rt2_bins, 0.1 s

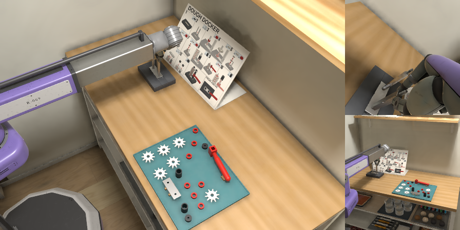R 809 -79 144, 3 2 -100, 31 95 3, 0, tips 15 37 122, 16 58 121, 7 33 70, -8 28 64, -17 31 56. Base. Camera 29 -940 1172, 45 44 -78, 70 -71 0

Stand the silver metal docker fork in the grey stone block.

0 129 127 128 130 127 128 255 128 128 128 128 128 128 128 128 128 128 128 128 128 128 128 128 128 128
